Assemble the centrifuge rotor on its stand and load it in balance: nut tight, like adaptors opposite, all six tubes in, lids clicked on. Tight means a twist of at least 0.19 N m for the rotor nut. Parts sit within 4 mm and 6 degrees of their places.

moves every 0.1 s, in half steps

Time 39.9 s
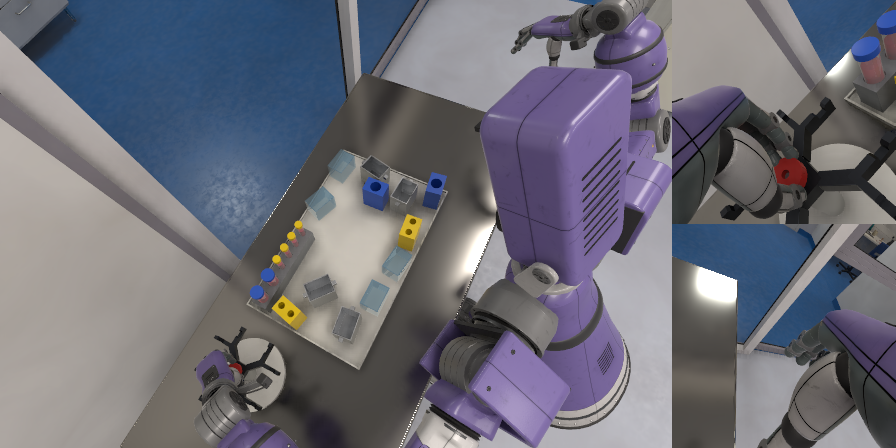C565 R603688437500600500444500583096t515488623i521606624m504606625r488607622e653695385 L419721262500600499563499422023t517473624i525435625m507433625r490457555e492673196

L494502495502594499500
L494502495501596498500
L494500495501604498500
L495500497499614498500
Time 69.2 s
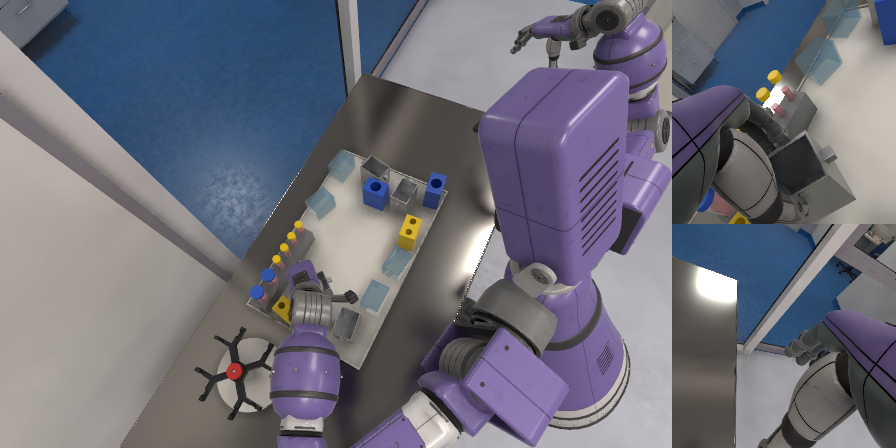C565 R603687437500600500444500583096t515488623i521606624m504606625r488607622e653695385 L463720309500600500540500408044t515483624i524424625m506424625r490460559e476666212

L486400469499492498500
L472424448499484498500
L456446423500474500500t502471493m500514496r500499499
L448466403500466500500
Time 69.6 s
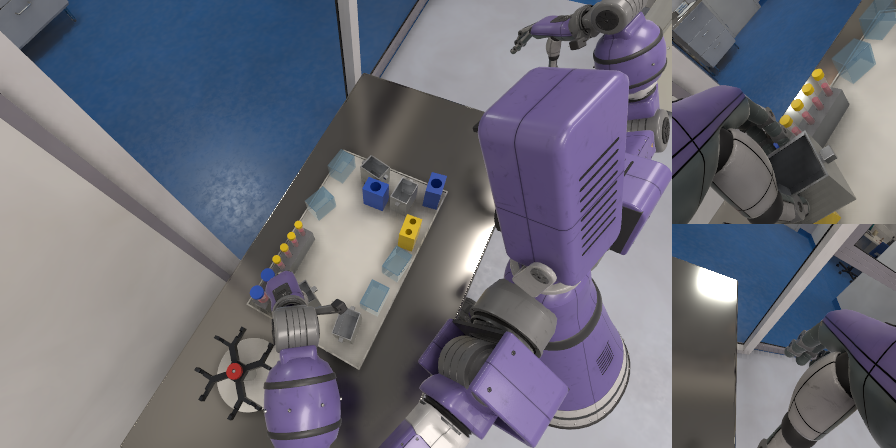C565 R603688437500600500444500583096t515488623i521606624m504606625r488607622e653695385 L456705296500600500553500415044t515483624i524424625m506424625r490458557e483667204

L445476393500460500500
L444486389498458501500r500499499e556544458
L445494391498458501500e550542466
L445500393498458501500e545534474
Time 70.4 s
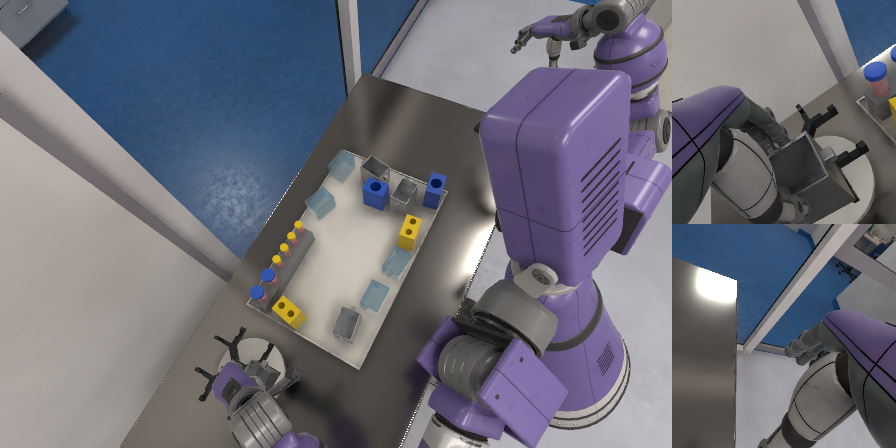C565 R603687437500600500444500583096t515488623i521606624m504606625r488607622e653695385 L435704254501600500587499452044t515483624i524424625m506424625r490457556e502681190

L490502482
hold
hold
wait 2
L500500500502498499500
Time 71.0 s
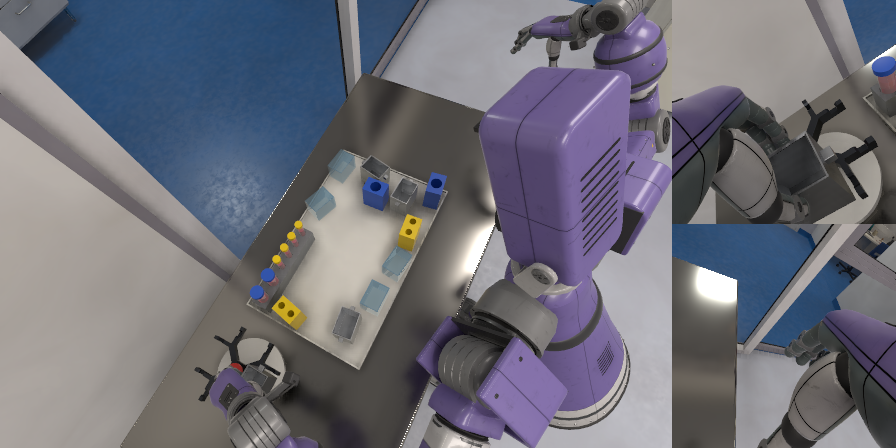C565 R603687437500600500444500583096t515488623i521606624m504606625r488607622e653695385 L435704253500600499588499452044t515483624i524424625m506424625r490457556e503682190

L499504498507498496500
L498508494513498494500
L499510490517500493500
L498510492513500494500
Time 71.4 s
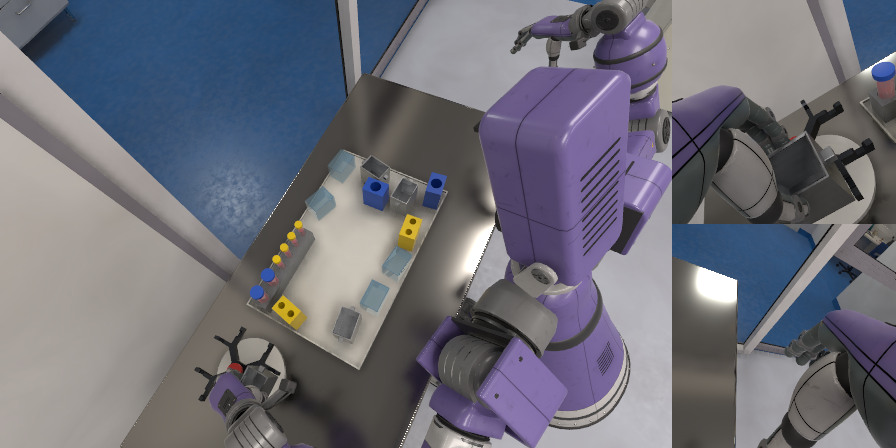C565 R603687437500600500444500583096t515488623i521606624m504606625r488607622e653695385 L435706252504600508588500453044t515483624i524424625m506424625r490457556e505683189

L499510496
L499510498502500499500
L499508496
L498508492
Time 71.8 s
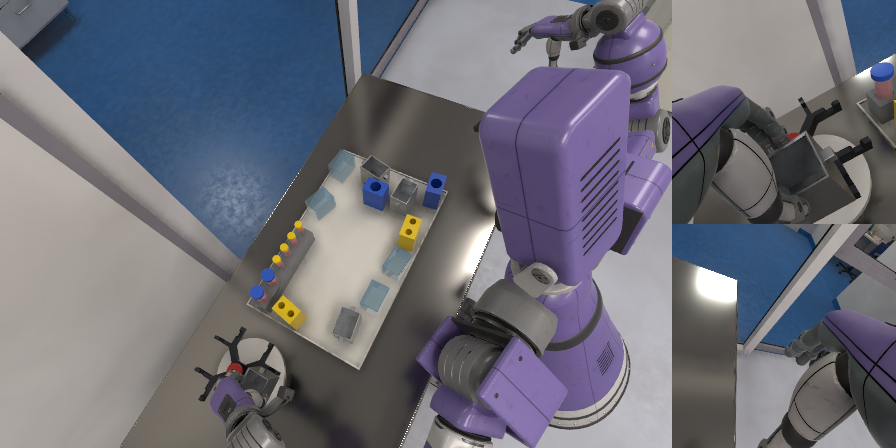C565 R603687437500600500444500583096t515488623i521606624m504606625r488607622e653695385 L434708252505599510588500453044t515483624i524424625m506424625r490457556e507684189

L498508494
L499508498
L501508502498500501500
L504508505492500502500
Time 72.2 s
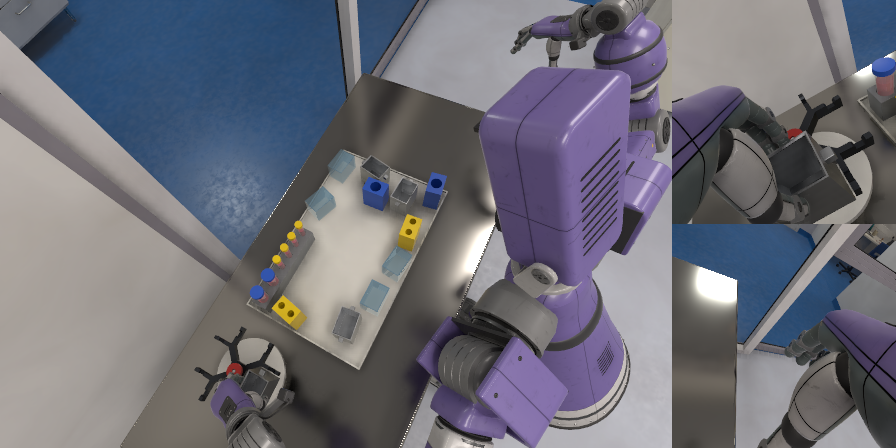C565 R603687437500600500444500583096t515488623i521606624m504606625r488607622e653695385 L434710251505599510588500453044t515483624i524424625m506424625r490457556e507684188

L505506509491500505500
L504502507493500504500
hold
hold
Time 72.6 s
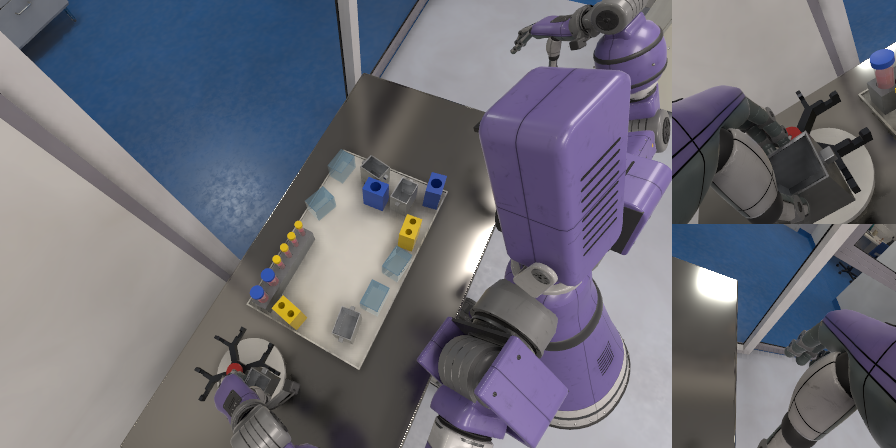C565 R603687437500600500444500583096t515488623i521606624m504606625r488607622e653695385 L435711252503600505588500453044t515483624i524424625m506424625r490457556e507683188

L501522504495500504500e501508502
L500546508491502505500e504508499
L500556506e506504498
L501554504498500501500e506502498
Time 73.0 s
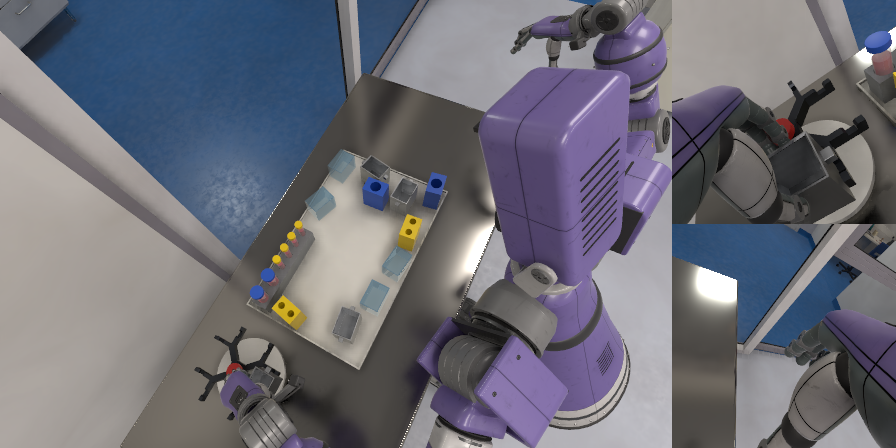C565 R603687437500600500444500583096t515488623i521606624m504606625r488607622e653695385 L435719253501600501588500452044t515483624i524424625m506424625r490457556e507684188

L500542500e506504498
L500526500
L500510500
hold
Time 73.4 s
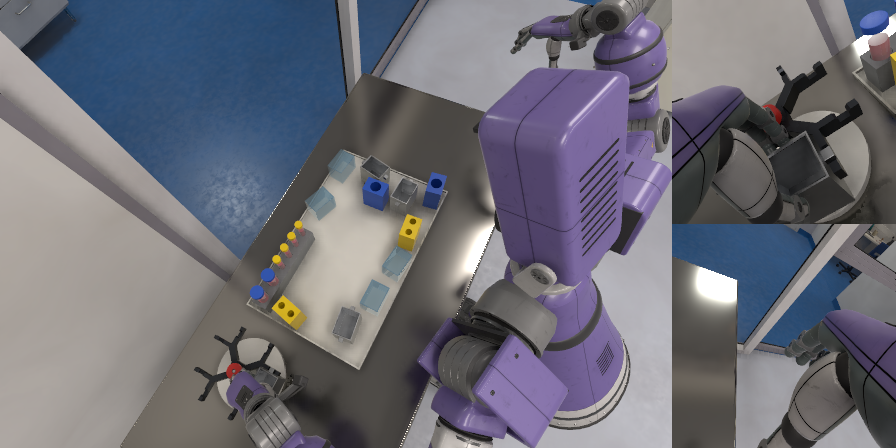C565 R603687437500600500444500583096t515488623i521606624m504606625r488607622e653695385 L435725253501600501588500453044t515483624i524424625m506424625r490457556e508685188

hold
Lt502485498i499508499m500507499
L501498502t499500500i500501500m500501500
L502496501t500501500i500499500m500499500
L502490499t500501500i500498500m500498500
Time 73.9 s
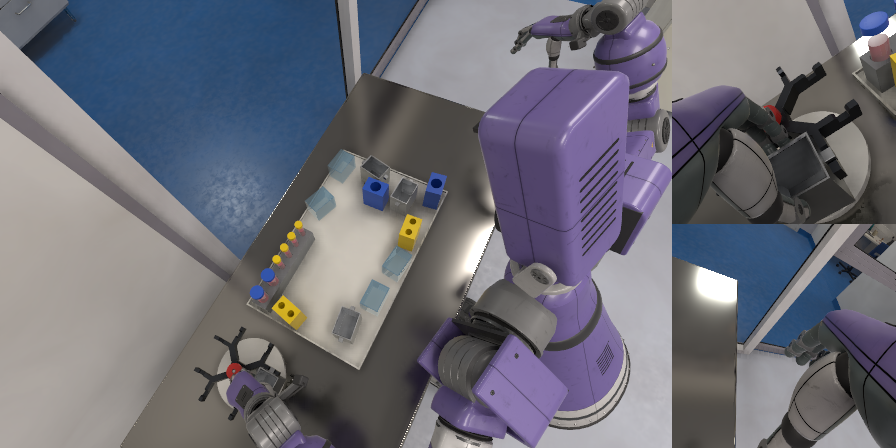C565 R603687437500600500444500583096t515488623i521606624m504606625r488607622e653695385 L435725253501600501588500453047t515485625i523423626m506423625r490457556e508685188

L502470501t500501500i500498500m500498500
L502446508t500502500i500497500m500497500
L507442523t500507500i500494500m500494500r500501504
L511454545500502500500t500505500i500495500m500496500r500502506
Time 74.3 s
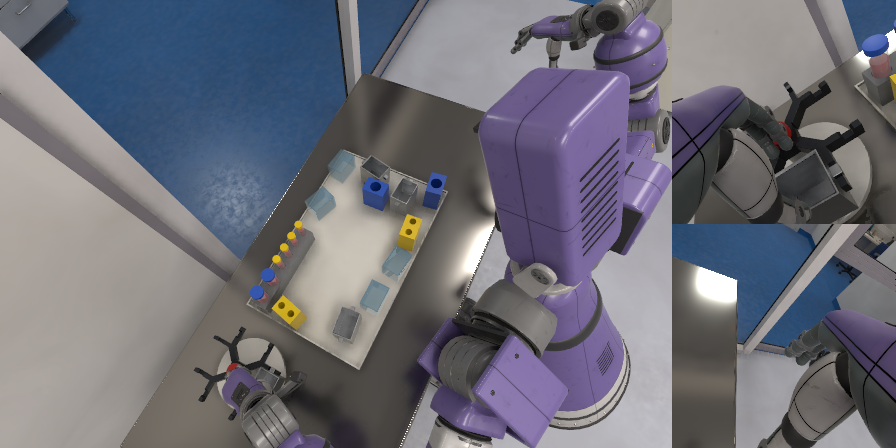C565 R603687437500600500444500583096t515488623i521606624m504606625r488607622e653695385 L436716255501600501588500453054t515488625i524419626m506419625r490458556e506683189

L520476580500504500500t500503500r500502508e451478523
L526498607e433464535
L532506622500504500500t500499500r500500504e425454543
L540510626500506500500r500500502
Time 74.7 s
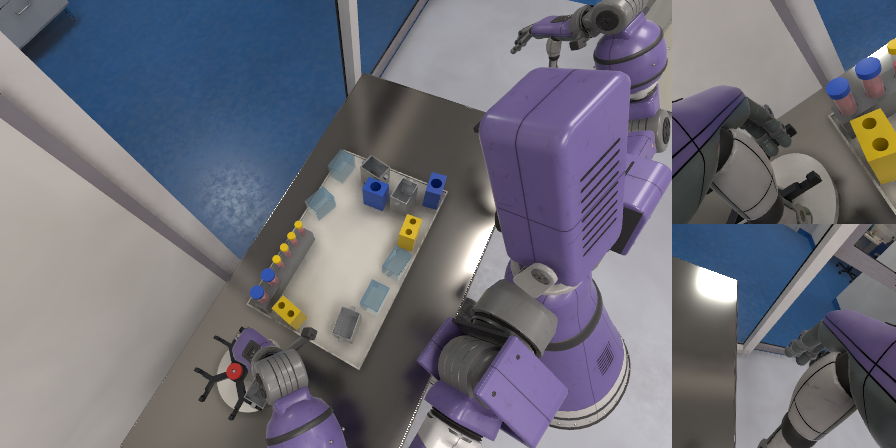C565 R603687437500600500444500583096t515488623i521606624m504606625r488607622e653695385 L441714276501600500587499451059t515491625i524416626m506417625r490460565e493675195

L543506625500506500500
L547506624500506500500
L547506624500506500500
L549508621502506499500e429446611
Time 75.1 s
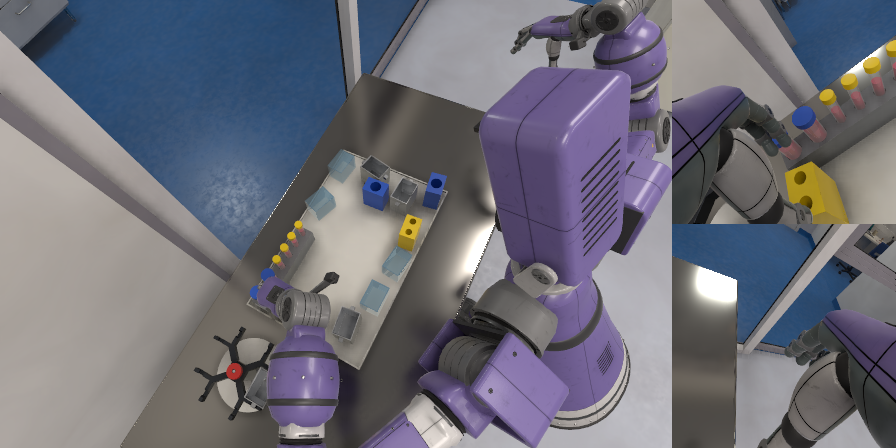C565 R603687437500600500444500583096t515488623i521606624m504606625r488607622e653695385 L451715303501600499585499447058t515490625i524416626m506417625r490460566e475662214

L550510619502506499500e440450622
L552510618502506501500e451454629
L553510616500508500500
L554510613500508500500
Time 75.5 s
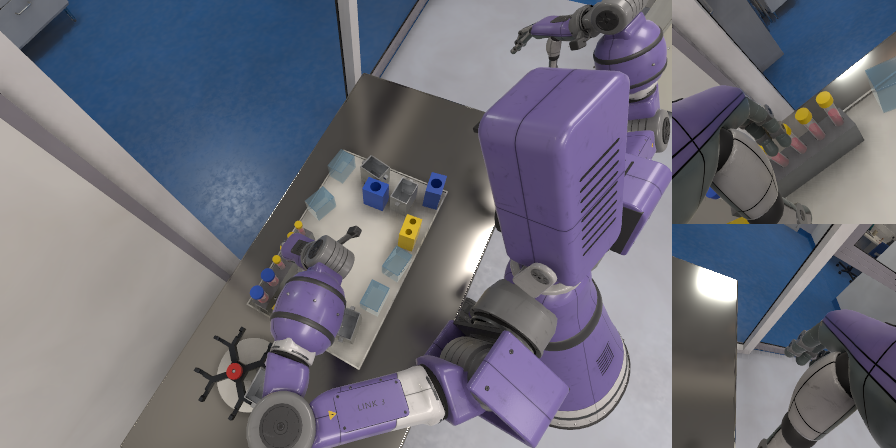C565 R603687437500600501444500583096t515488623i521606624m504606625r488607622e653695385 L462717328500600499582499443058t515490625i524416626m506417625r490460566e464653242

L556510611502506499500
L558508612502506499500e499492632
L560508611502508499500e511492628
L559506608501508502500e522494623
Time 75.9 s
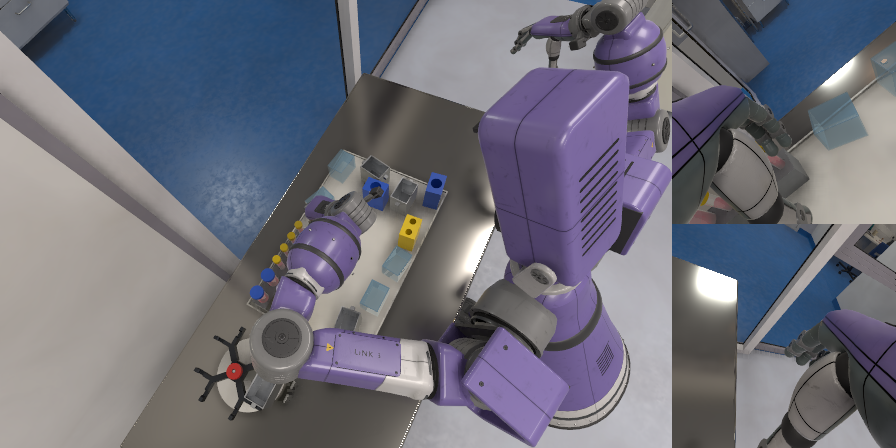C565 R603687437500600500444500583096t515488623i521606624m504606625r488607622e653695385 L474719352501600500579499439058t515490625i524416626m506417625r490460566e464651270

L561506607501506502500e528502617
L562506609502506499500e538508614
L567508612502506499500e546516612
L567504612502506501500e558514610
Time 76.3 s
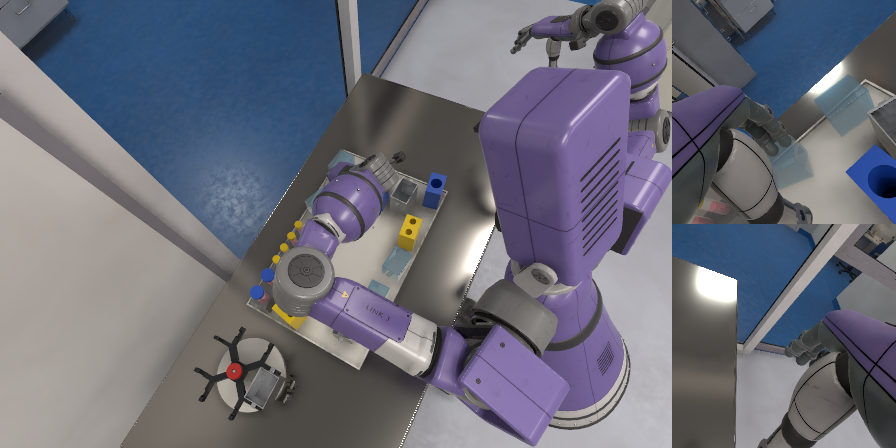C565 R603687437500600501444500583096t515488623i521606624m504606625r488607622e653695385 L488721375501600500576499435058t515490625i524416626m506417625r490460566e472652295

L567508607e563518600
L563508598502504499500e567520591
L552520576e553532568
L534528550502502501500e534548544
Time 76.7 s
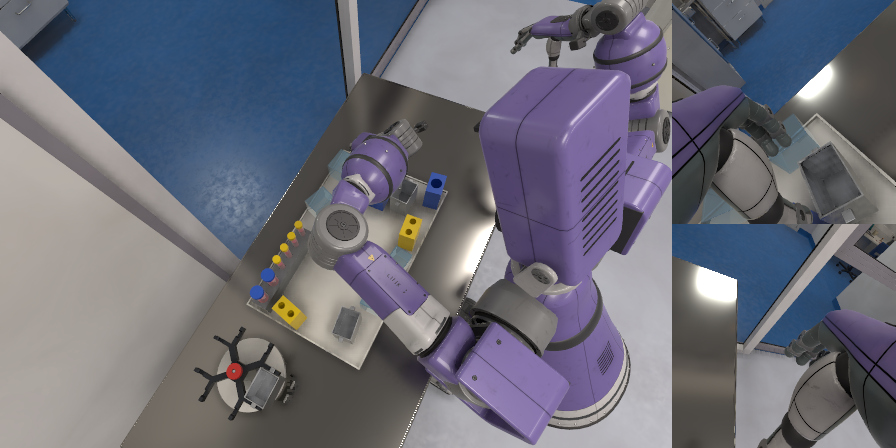C565 R603688437500600500444500583096t515488623i521606624m504606625r488607622e653695385 L502723396501600499575499433058t515490625i524416626m506417625r490460566e485657314

L514520525e514536519
Le501514502
L498500499
L499500498500500500500
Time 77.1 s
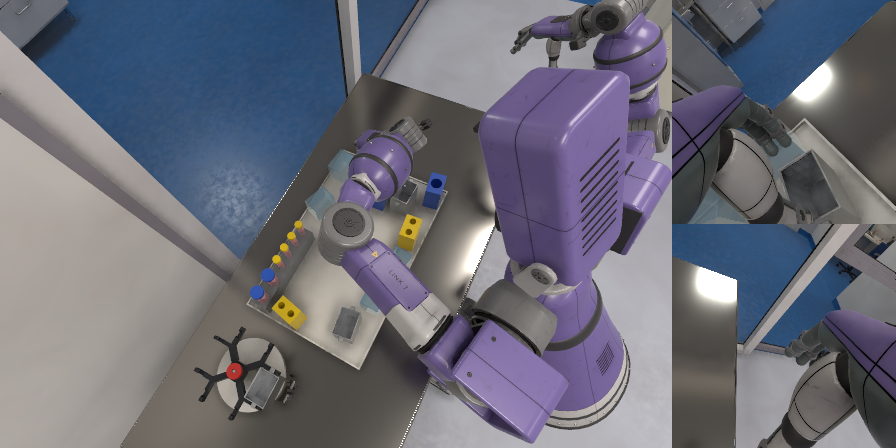C565 R603687437500600500444500583096t515488623i521606624m504606625r488607622e653695385 L504726399500600500574500433058t515490625i524416626m506417625r490460566e487662316

hold
L498502501t500503500i500497500m500496500
L498510499t500509500i500492500m500491500
L498520499t500513500i500488500m500487500e495524497
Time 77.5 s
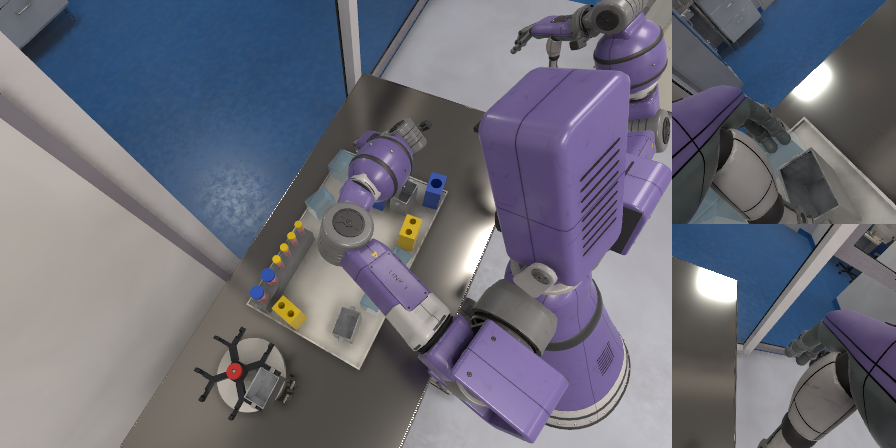C565 R603687437500600500444500583096t515488623i521606624m504606625r488607622e653695385 L503727399500600500574500433066t515493625i524412626m506413625r490460566e487662316

L498526499e496538499
L499530498500498500500e498546499
L500534500e499548498
L498536501i500499500e499546498
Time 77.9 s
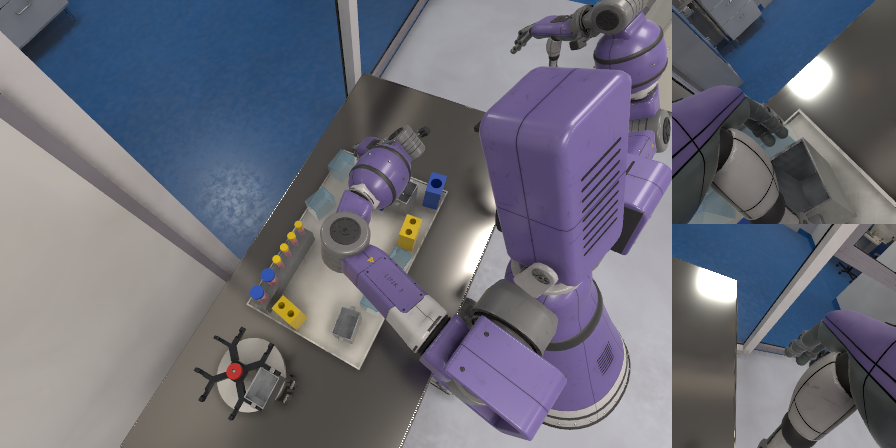C565 R603687437500600500444500583096t515488623i521606624m504606625r488607622e653695385 L503734399500600500575500434085t515504625i524403626m506403625r490460566e486671316

L498526501e499530498
Le500510500
hold
hold
Lt500496500i500504500m500505500
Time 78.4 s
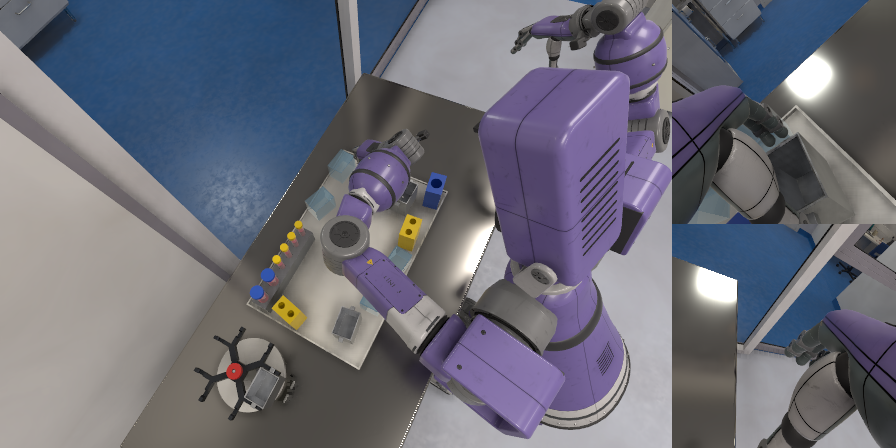C565 R603687437500600500444500583096t515488623i521606624m504606625r488607622e653695385 L503736399500600500575500434085t515504625i524403626m506403625r490460566e486675316

hold
Lt500496500i500504500m500505500
Lt500496500i500504500m500505500
Li500504500m500505500
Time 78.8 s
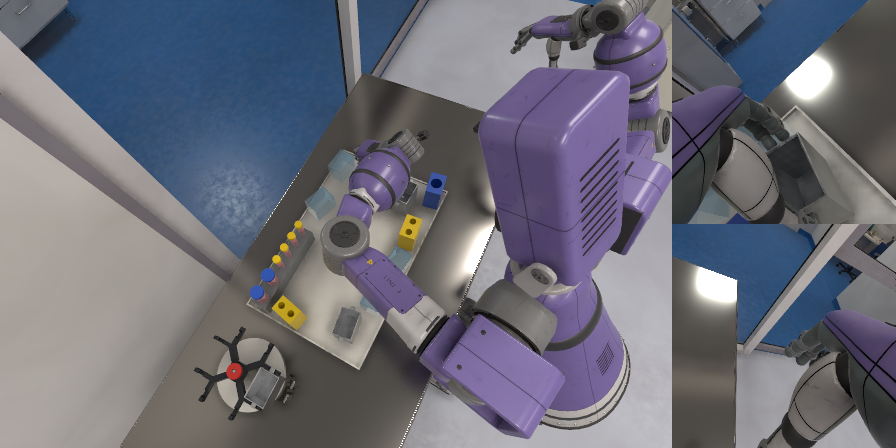C565 R603687437500600500444500583096t515488623i521606624m504606625r488607622e653695385 L503736399500600500575500434073t515498625i524409626m506410625r490460566e486675316

Lt500497500i500504500m500505500
Lt500497500i500504500m500505500
Lt500497500i500504500m501500500
Lt500501500i500504500m500499500
Li500499500m500501500
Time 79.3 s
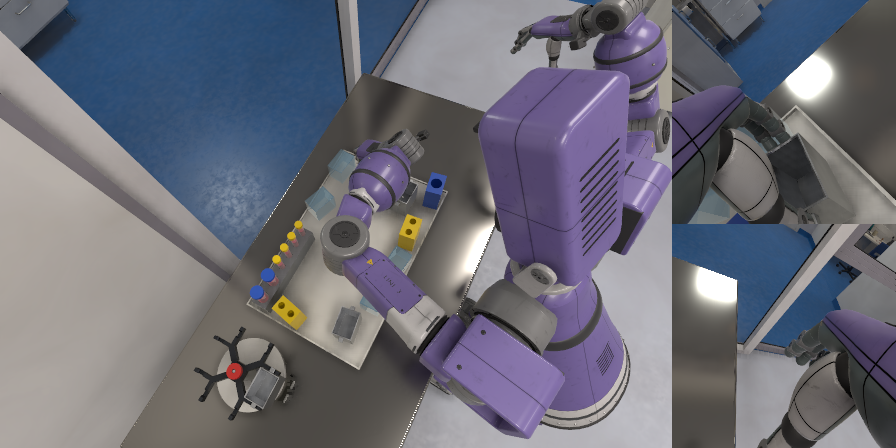C565 R603687437500600500444500583096t515488623i521606624m504606625r488607622e653695385 L503736399500600500575500434069t515497625i524413626m506412625r490460566e486675316

Lt500489500i500504500m500507499r500500499
Lt501477499i499510500m500512499r500500497
Lt502470496i499515499m500515497
Lt502471497r500500497
Lt502470496i499515499m500516497r500500497
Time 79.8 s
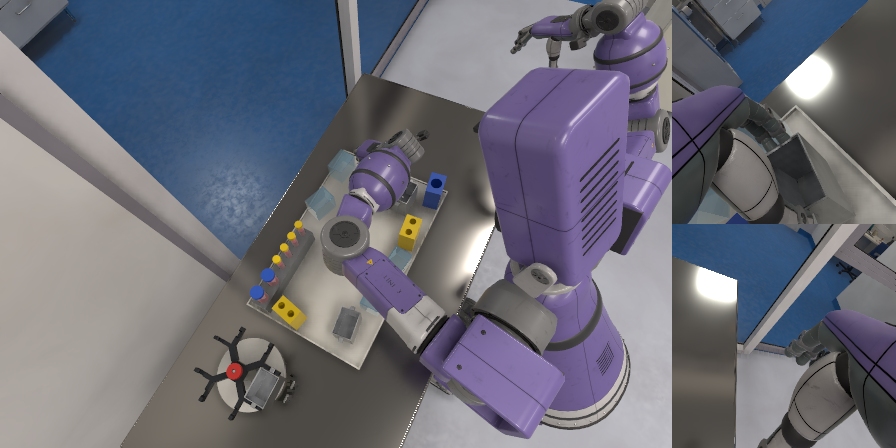C565 R603687437500600500444500583096t515488623i521606624m504606625r488607622e653695385 L503736399500600500575500434064t515494625i524414626m506414625r490460562e486675316

hold
Lr500500497
hold
Lr500499497
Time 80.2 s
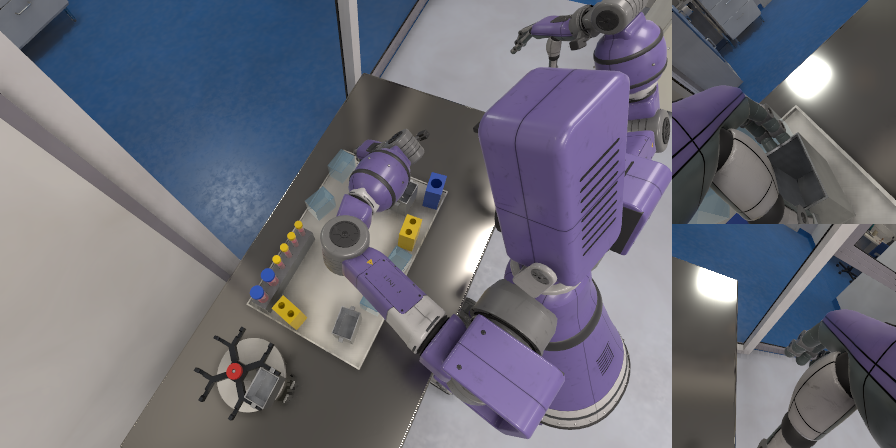C565 R603687437500600500444500583096t515488623i521606624m504606625r488607622e653695385 L503736399500600500575500434064t515494625i524414626m507414625r490460559e486675316

L500482500
L499454498
L495418497r500499499
L493386496e491438492
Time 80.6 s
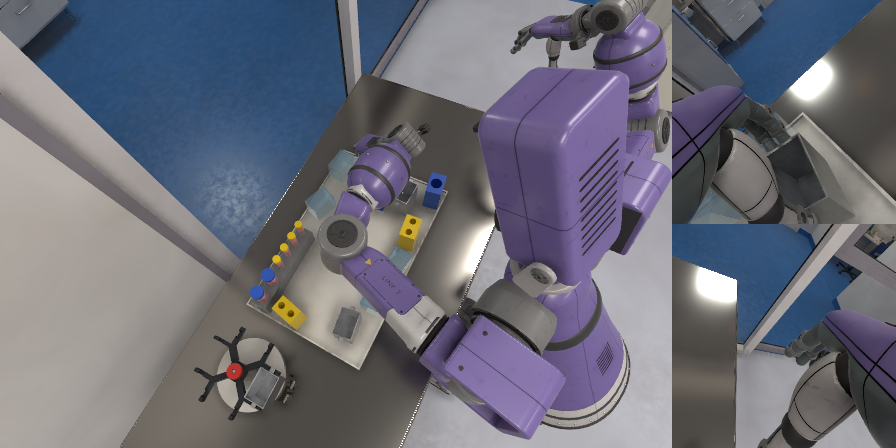C565 R603688437500600500444500583096t515488623i521606624m504606625r488607622e653695385 L503727399500600500575500434064t515494625i524414626m507414625r490458557e485671315

L488382489500498500500e490432486
L485396477498494501500
L471424459498488501500
L450458438500482500500
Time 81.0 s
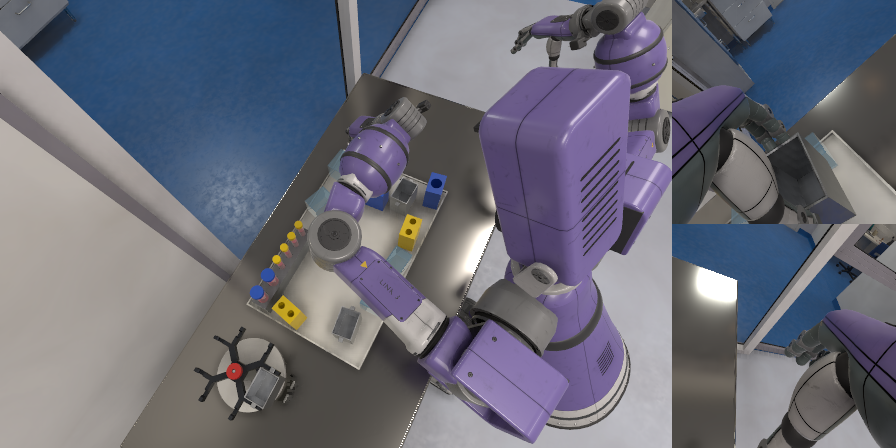C565 R603688437500600500444500583096t515488623i521606624m504606625r488607622e653695385 L499706393500600500578500437064t515494625i524414626m507414625r490458556e482659311

L432480418500474500500e452486437
L424490406500466500500e452490429
L420494399498462501500e454494424
L422496398498460499500e461494424
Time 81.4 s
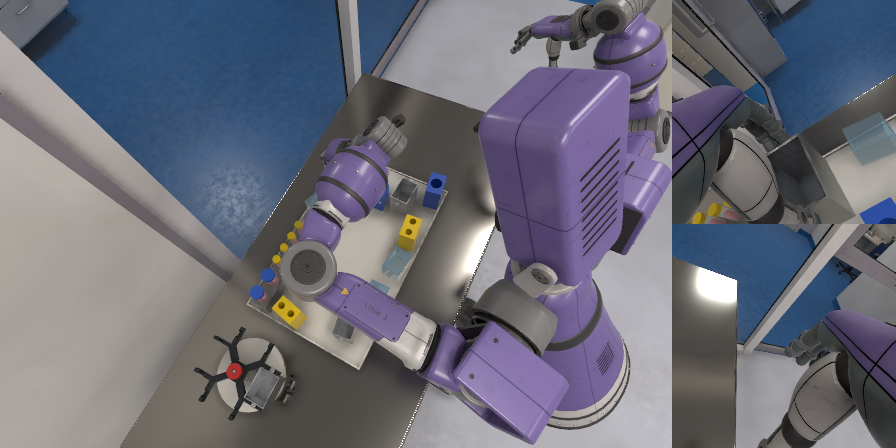C565 R603687437500600500444500583096t515488623i521606624m504606625r488607622e653695385 L483702374500600501590500456064t515494625i524414626m507414625r490458556e471657296

L421496396498456499500
L422496398498454501500
L419498397498452501500e479480423
L421502396498452501500e484470419
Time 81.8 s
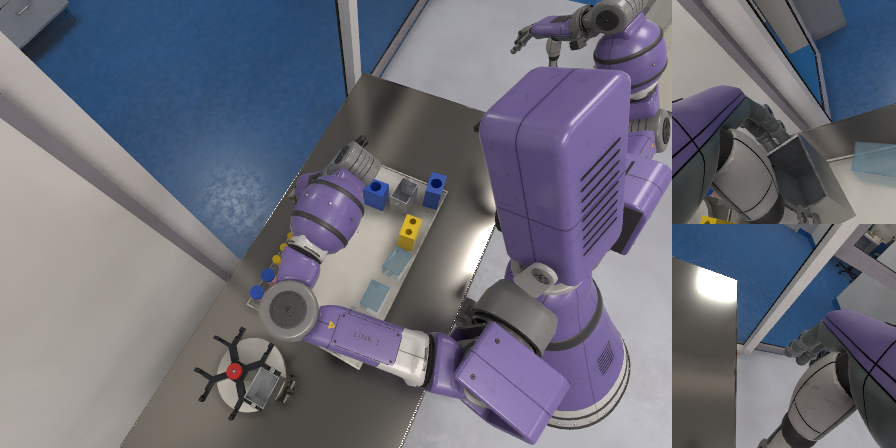C565 R603688437500600500444500583096t515488623i521606624m504606625r488607622e653695385 L468702355500600500599500484064t515494625i524414626m507414625r490458556e465655279

L423502396500450500500e490468417
L425504395499450498500e496470422
L423496396498450501500e499476425
L421498396498450501500e499488434
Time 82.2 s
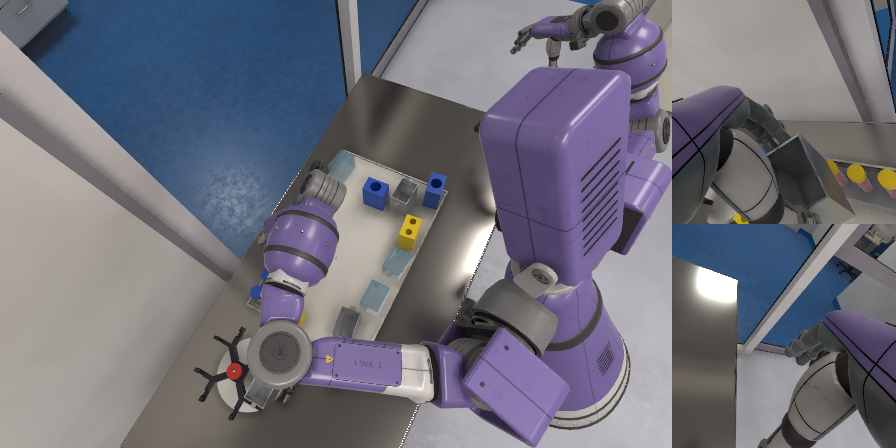C565 R603688437500600500444500583096t515488623i521606624m504606625r488607622e653695385 L450703330501600501597499525064t515494625i524414626m507414625r490458556e463650261

L420494399498450501500e502492437
L420498399498452501500e501500441
L419502397498454501500e502510443
L424502398500456500500e503514447
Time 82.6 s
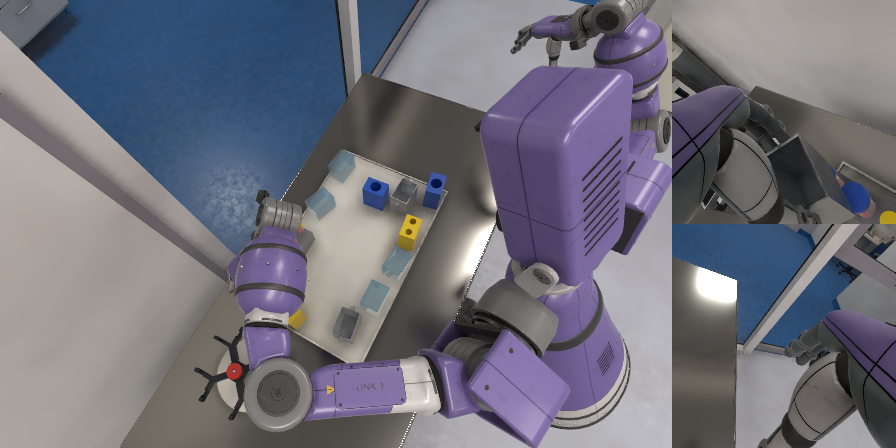C565 R603687437500600500444500583096t515488623i521606624m504606625r488607622e653695385 L432702308500600500582499557064t515494625i524414626m507414625r490458556e464650248

L423498396500458500500e507514452
L421496394498460501500e506512458
L419498397498462501500e505510469
L418498399499466502500e505510474
